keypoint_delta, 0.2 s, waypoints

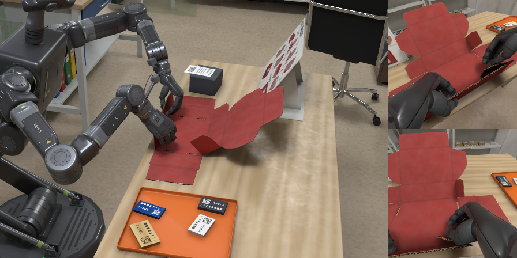R -55 964 1514, 12 82 56, 81 24 -53, 5, tips 16 37 124, 21 57 126, 4 56 125, -12 57 122, -28 59 109. L -65 972 1671, -27 91 -32, -94 -18 29, 0, tips 16 -39 123, 22 -52 124, 4 -52 124, -12 -51 120, -27 -52 110. Base. Camera 1017, 2 53 85, 100 -4 0

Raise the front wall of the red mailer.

R504472484484496510515505490t499486500i500511500m500511500r500509500l500507500 L501504500497500501497501501t502469483i498518490m501510494r500503498l500500500 B500500500
